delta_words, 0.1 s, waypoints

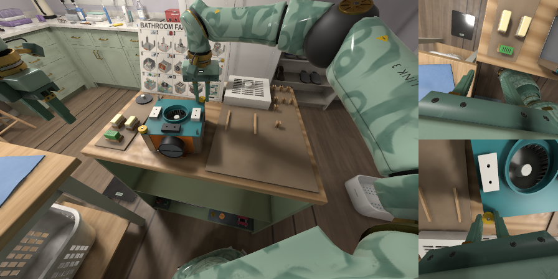R -26 292 441, 1 100 0, -100 1 -4, 25. L -405 248 286, 0 100 0, 98 0 -19, 60. Base. Head -17 50. Camera 1262, 0 77 64, 100 0 0

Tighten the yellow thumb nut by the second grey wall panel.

R left 1 cw 17 close 3 L near 1 tipaway 1 B500500500
